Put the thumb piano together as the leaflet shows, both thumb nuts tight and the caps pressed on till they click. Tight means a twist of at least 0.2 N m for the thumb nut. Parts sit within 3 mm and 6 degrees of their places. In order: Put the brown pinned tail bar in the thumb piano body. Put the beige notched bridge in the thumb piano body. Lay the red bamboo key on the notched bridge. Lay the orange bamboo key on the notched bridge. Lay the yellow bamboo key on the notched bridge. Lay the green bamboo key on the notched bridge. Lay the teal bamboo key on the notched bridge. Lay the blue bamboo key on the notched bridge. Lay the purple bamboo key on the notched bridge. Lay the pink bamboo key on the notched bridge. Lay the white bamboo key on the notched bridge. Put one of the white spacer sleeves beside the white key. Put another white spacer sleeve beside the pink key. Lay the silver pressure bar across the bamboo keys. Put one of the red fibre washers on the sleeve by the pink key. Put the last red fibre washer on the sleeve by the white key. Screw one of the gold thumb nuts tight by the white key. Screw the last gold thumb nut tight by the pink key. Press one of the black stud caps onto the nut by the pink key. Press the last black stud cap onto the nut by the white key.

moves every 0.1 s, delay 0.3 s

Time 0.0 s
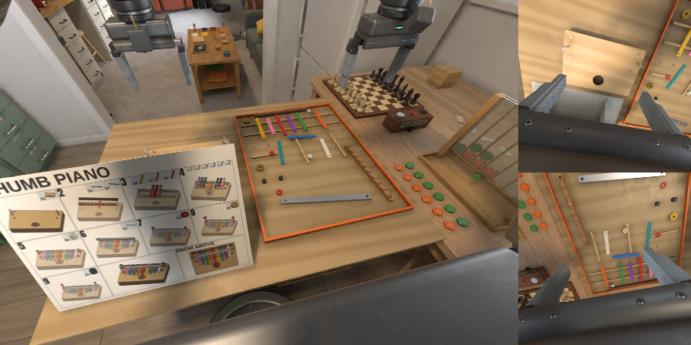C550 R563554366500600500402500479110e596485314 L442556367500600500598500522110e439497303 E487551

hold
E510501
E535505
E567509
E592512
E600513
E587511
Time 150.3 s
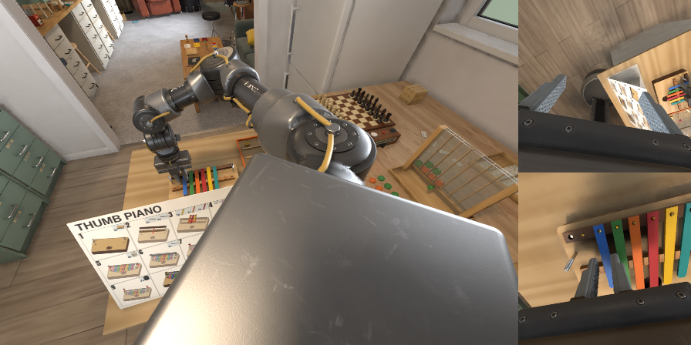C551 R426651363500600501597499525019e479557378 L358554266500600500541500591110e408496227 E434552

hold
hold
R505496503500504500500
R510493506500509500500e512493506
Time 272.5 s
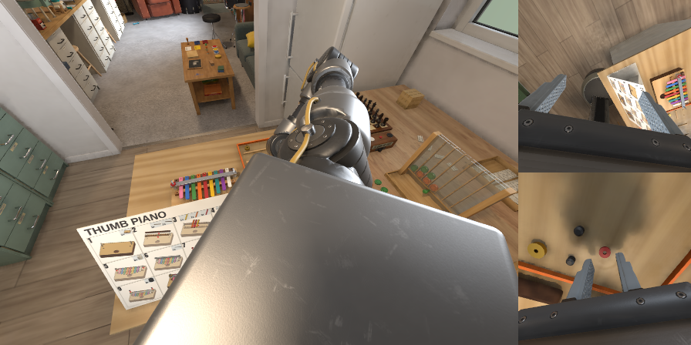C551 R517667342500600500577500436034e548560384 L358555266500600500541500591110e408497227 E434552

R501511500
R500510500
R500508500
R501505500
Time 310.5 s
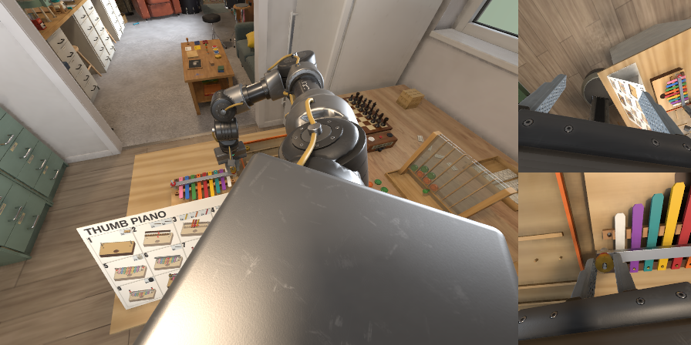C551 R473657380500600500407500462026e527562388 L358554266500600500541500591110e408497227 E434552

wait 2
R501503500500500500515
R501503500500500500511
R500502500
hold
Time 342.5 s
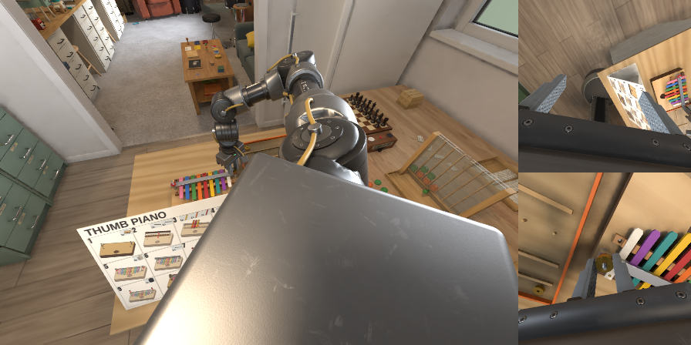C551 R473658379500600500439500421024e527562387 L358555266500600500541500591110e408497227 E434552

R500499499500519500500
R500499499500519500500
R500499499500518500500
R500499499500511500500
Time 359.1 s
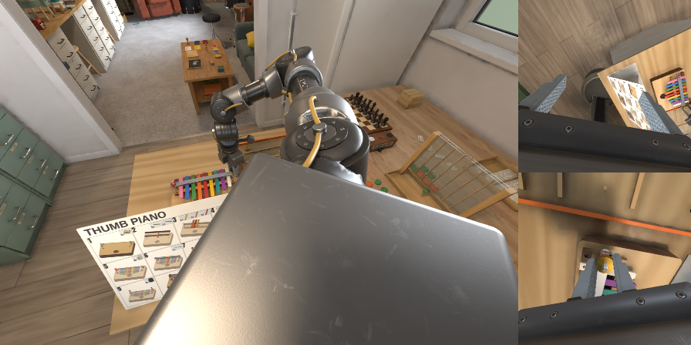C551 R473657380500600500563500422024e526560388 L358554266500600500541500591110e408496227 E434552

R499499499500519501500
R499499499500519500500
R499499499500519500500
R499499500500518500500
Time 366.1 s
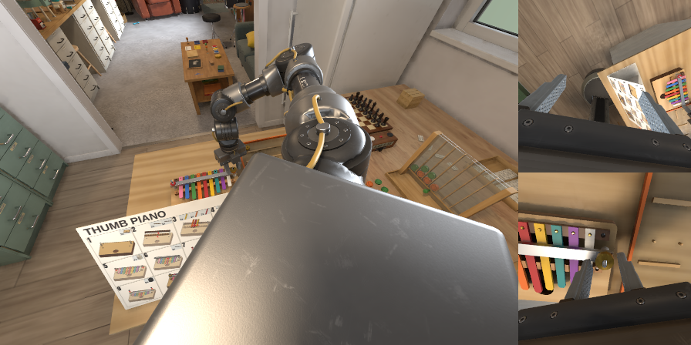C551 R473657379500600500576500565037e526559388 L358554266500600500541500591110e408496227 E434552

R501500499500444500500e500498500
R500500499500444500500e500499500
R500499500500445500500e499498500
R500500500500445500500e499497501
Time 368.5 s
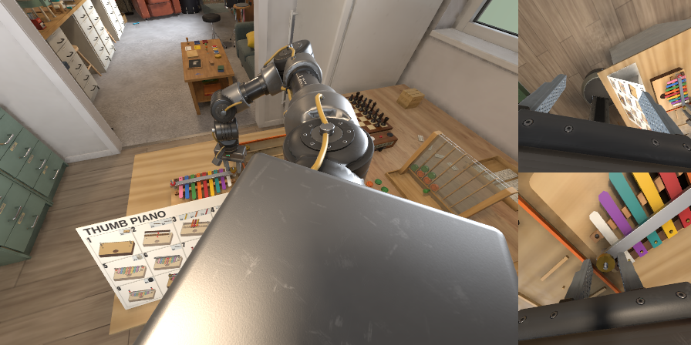C551 R473657380500600500402500520037e525557388 L358554266500600500541500591110e408496227 E434552

R501499500500500500496
hold
R500500499500500500496
hold
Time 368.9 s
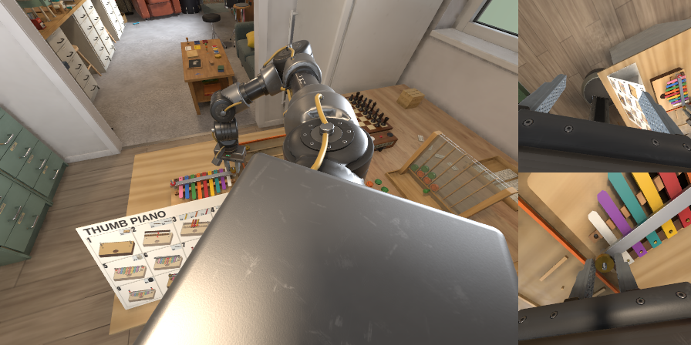C551 R473657380500600500402500520029e524557388 L358554266500600500541500591110e408496227 E434552

hold
hold
R500500499500500500496
hold
R500500499500500500505
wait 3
R500500499500507500500
R500500499500515500500
R500500499500519500500
R500501499500520500500
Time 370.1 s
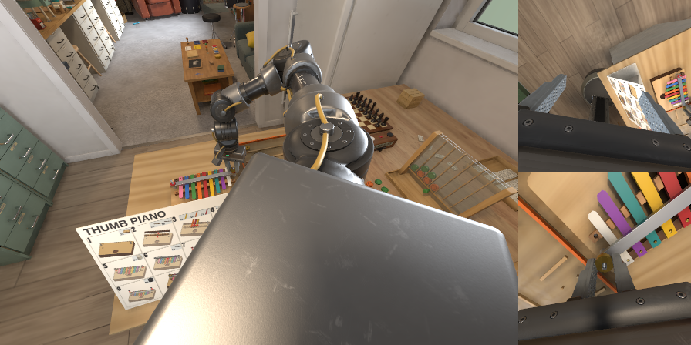C551 R473657380500600500402500520024e524557388 L358554266500600500541500591110e408496227 E434552

R499501499500520500500
R499501499500520500500
R499501500500519500500
R499501500500518500500
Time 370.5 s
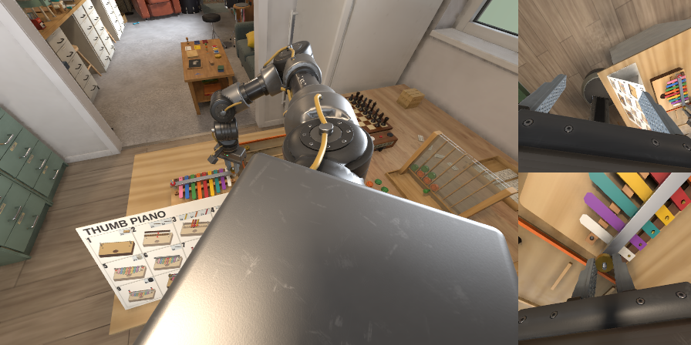C551 R473657380500600500410500543024e525558388 L358554266500600500541500591110e408496227 E434552

R499501500500512500500
hold
hold
hold
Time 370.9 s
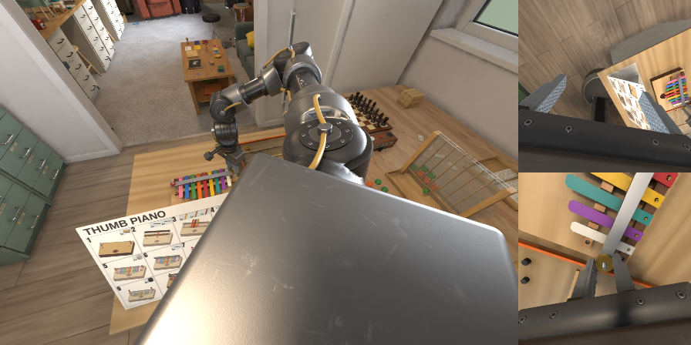C551 R473657380500600500424500565024e524558388 L358554266500600500541500591110e408496227 E434552

R499501500500508500500e499497500
R499501500500516501500
R499501500500519501500
R499501500500519500500
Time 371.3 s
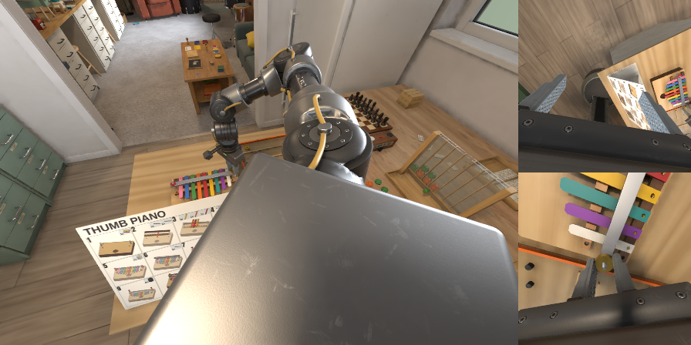C551 R473657380500600500427500569024e524558388 L358554266500600500541500591110e408496227 E434552

R499501500500519500500
R499501500500520500500
R499501500500520500500
R499501500500518501500
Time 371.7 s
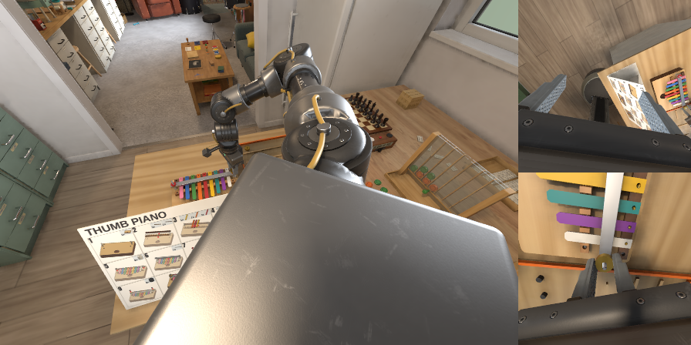C551 R473658380500600500446500584024e524559388 L358555266500600500541500591110e407497227 E434552

R499501500500512501500
hold
R499501500500501500500
hold
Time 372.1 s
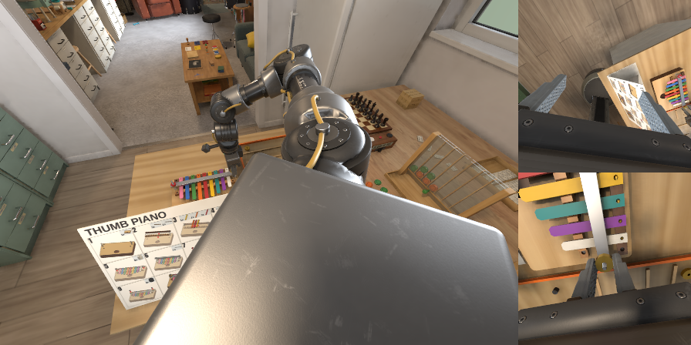C551 R473658380500600500468500595024e525559388 L358555266500600500541500591110e407497227 E434552

R499501500500501500500
R499501500500507500500
R499501500500515500500
R499501500500519500500
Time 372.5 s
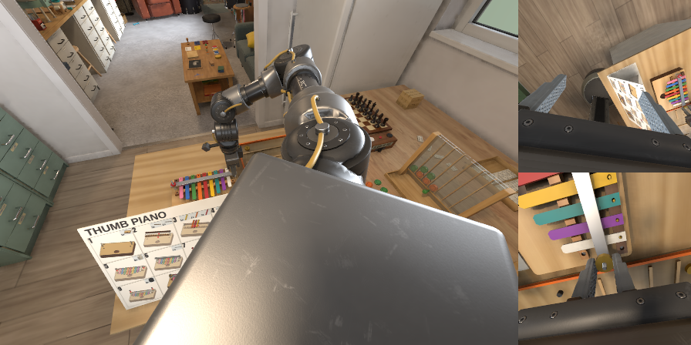C551 R473658380500600500475500597024e525559388 L358555266500600500541500591110e407497227 E434552

R499501500500519500500
R499501500500519500500
R499501500500520500500
R499501500500520500500
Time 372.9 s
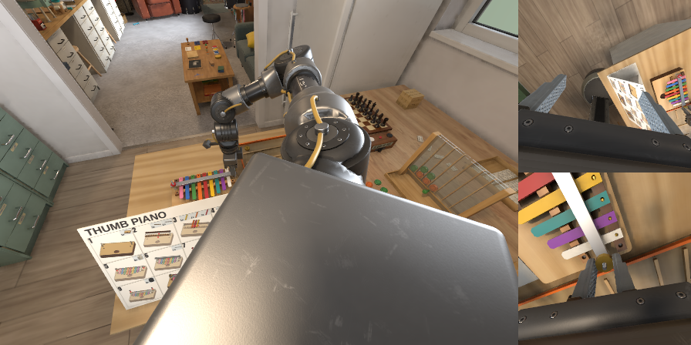C551 R473658380500600500496500600024e525560388 L358555266500600500541500591110e407497227 E434552

R499501500500518500500
R499501500500512500500
hold
hold
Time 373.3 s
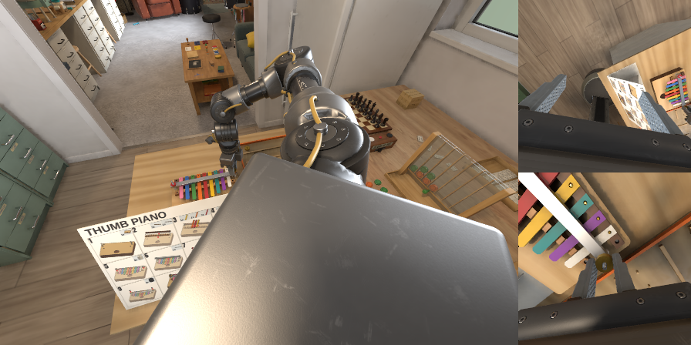C551 R473658380500600500523500597024e525560388 L358555266500600500541500591110e407497227 E434552

R499501500500508500500
R499501501500515500500e499498501
R499501501500519500500e499498501
R499501501500519500500e500499500
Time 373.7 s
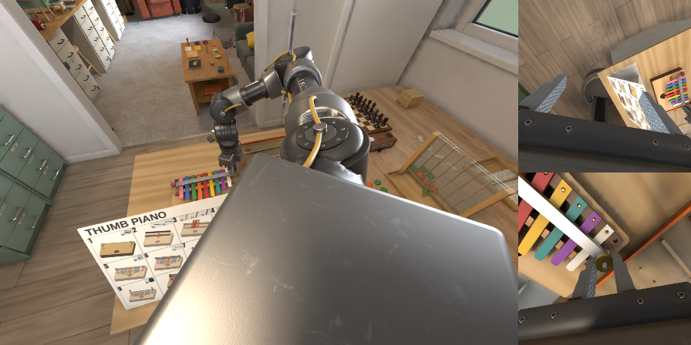C551 R473658380500600500530500595024e525560388 L358555266500600500541500591110e407497227 E434552

R499501501500519500500
R499501501500520500500
R499501501500520500500
R499501501500518500500
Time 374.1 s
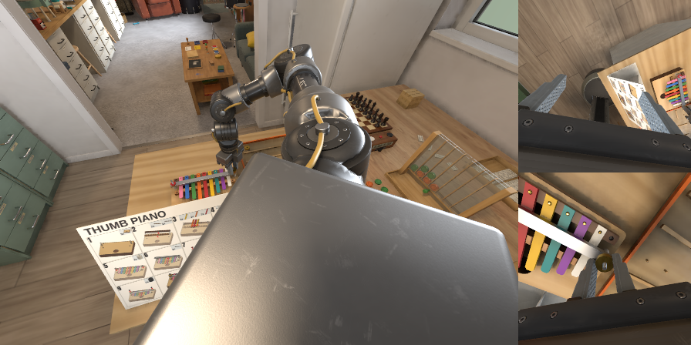C551 R473658380500600500555500584024e525560388 L358554266500600500541500591110e408497227 E434552

R499501501501512501500
hold
hold
R500501501500500500500
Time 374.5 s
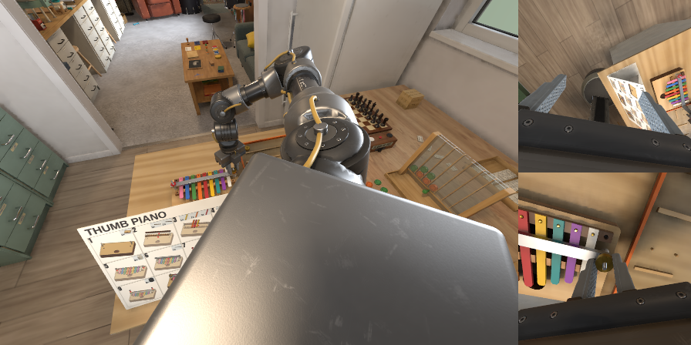C551 R473658380501600499573500568024e525560388 L358555266500600500541500591110e407497227 E434552

hold
R500501501500501500500
R500500501500508500500
R500500501500515500500
R500500501500518500500
R500500501500519500500
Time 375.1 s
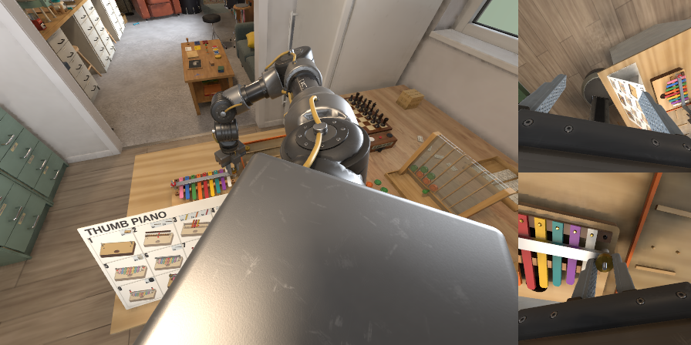C551 R473658380500600500577500564024e526560388 L358555266500600500541500591110e408497227 E434552

R500500501500520500500
R500500501500520500500
R500501501500520500500
R500501501500518500500
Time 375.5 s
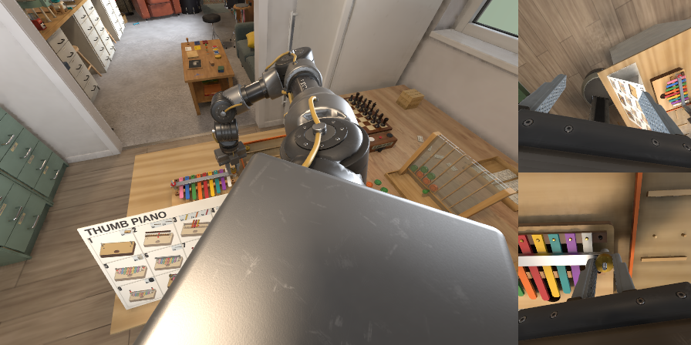C551 R473658380500600500591500542024e526561388 L358555266500600500541500591110e408497227 E434552

R500501501501511500500
hold
R500501501500501500500
R500501501500501500500
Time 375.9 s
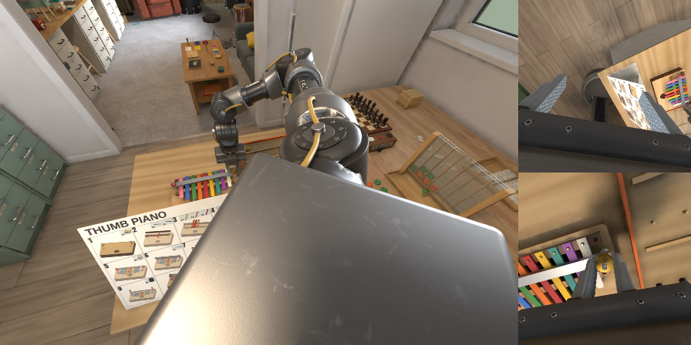C551 R473658380500600500599500517024e526561388 L358555266500600500541500591110e408497227 E434552

hold
hold
R500501501500508500500
R500501501500516500500
R500501501500519500500
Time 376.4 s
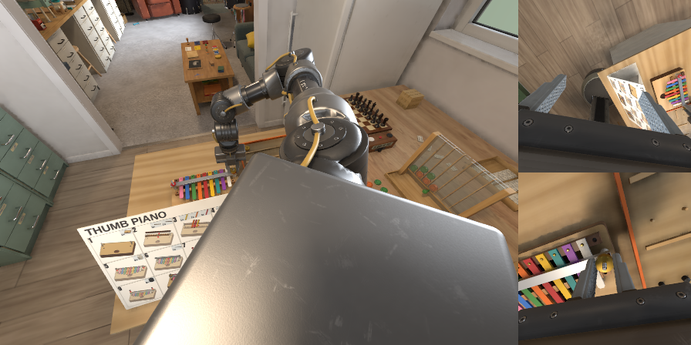C551 R473658380500600500599500515024e526561388 L358555266500600500541500591110e408497227 E434552

R500500501500519500500
R500500500500520500505
R500500499500520500500e498497501
R500500499500520500505e498497501
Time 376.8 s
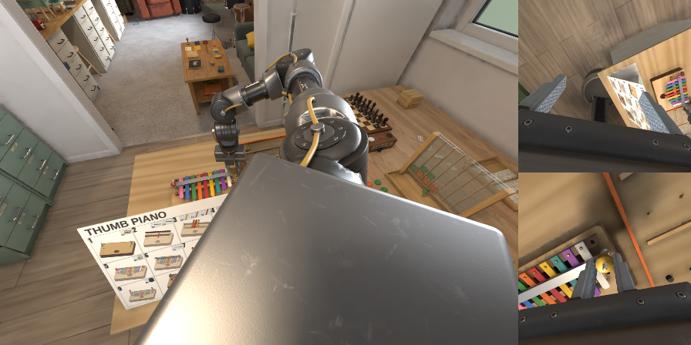C551 R473658380500600500600500498025e526561388 L358555266500600500541500591110e408497227 E434552

R499500500500518500500e499500500
R499500500500511500500
hold
R499500500500501500500
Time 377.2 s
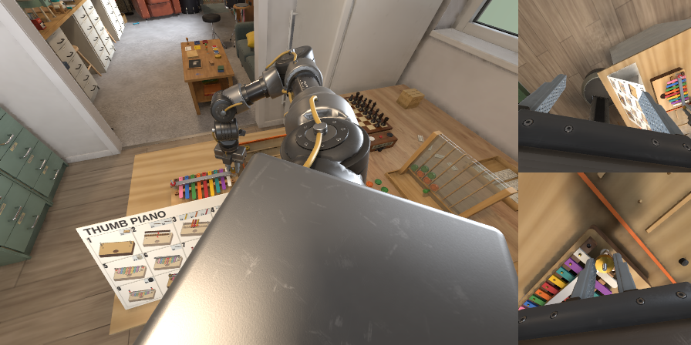C551 R473657380500600500595500470027e526560388 L358554266500600500541500591110e408496227 E434552

hold
hold
hold
R499500500500500500490
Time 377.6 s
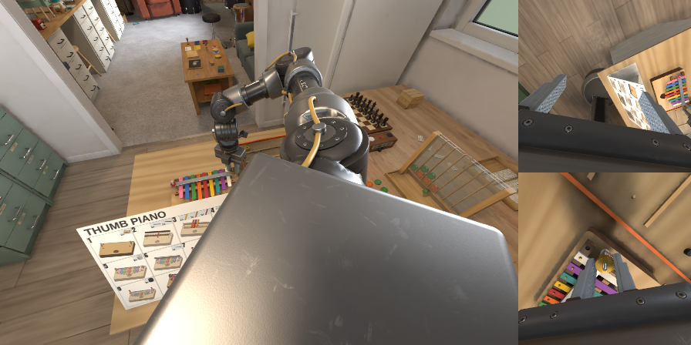C551 R473658380500600500592500460026e526561388 L358554266500600500541500591110e408497227 E434552

hold
hold
hold
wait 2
R499501500500503500500
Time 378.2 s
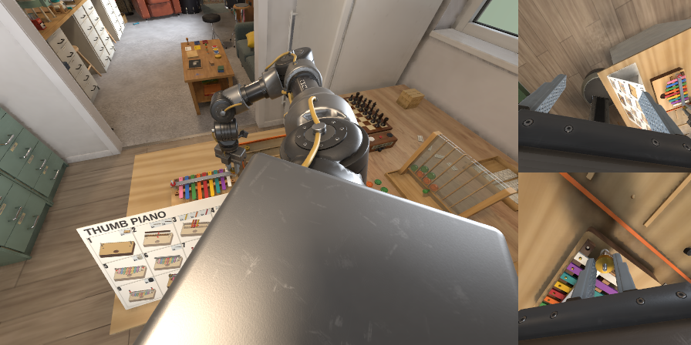C551 R473658380500600500592499460026e525561388 L358554266500600500541500591110e408497227 E434552

R500501500500507500500
R500501500500510500500
R499501500500509500500
R499501500500506500500
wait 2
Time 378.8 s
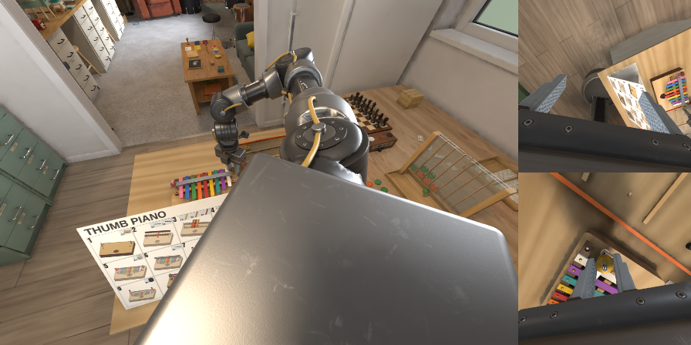C551 R473658380500600500588499452025e526561388 L358554266500600500541500591110e408497227 E434552

R499501500500503501500
R499501500500507501500
R499501500501509500500
R499501500501509500500
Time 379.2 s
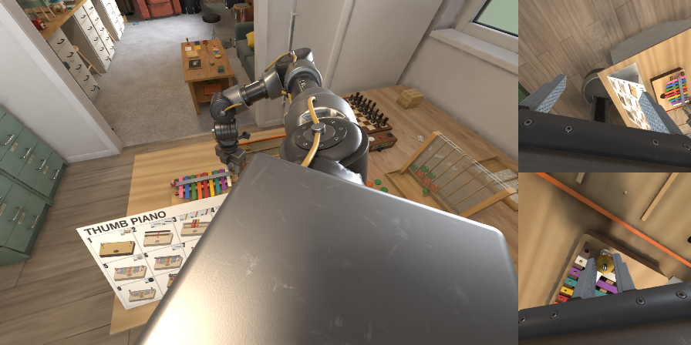C551 R473658380501600499585499447025e525561388 L358554266500600500541500591110e408497227 E434552

R499501500500506500500
hold
hold
R499501500500503500500
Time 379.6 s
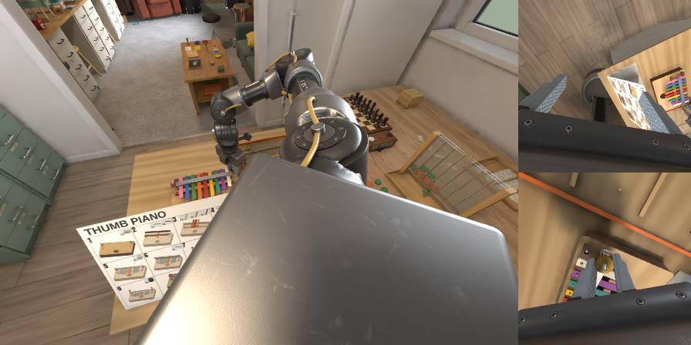C551 R473658380500600500578500438024e526561388 L358554266500600500541500591110e408497227 E434552

R500501500500506500500
R500501500500507500500
R500501500500507500500
R500501500500505500500
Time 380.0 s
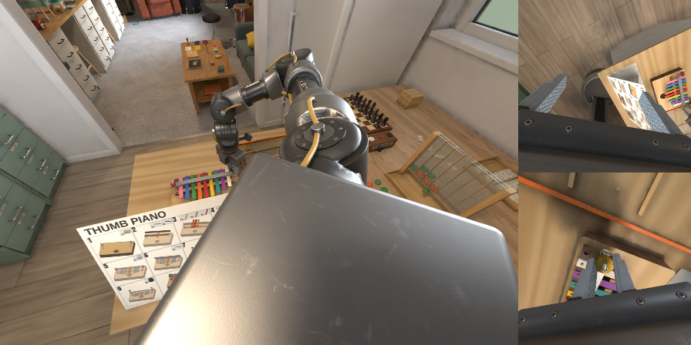C551 R473658380500600500576500436024e526561388 L358554266500600500541500591110e408497227 E434552

hold
hold
hold
hold
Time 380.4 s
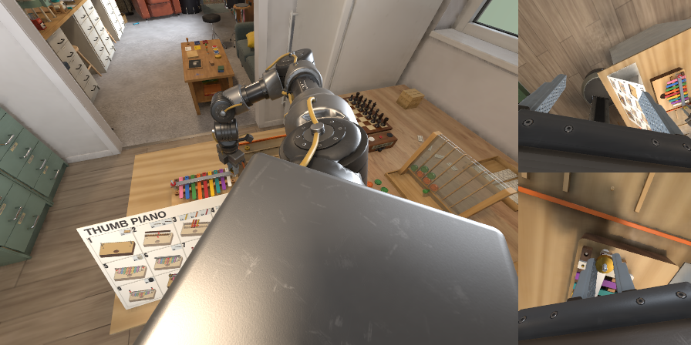C551 R473658380500600500571500430024e526561388 L358554266500600500541500591110e408497227 E434552

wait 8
R500501500500504500500
R500501500500508500500
R500500500500510500500
R500500500500510500500
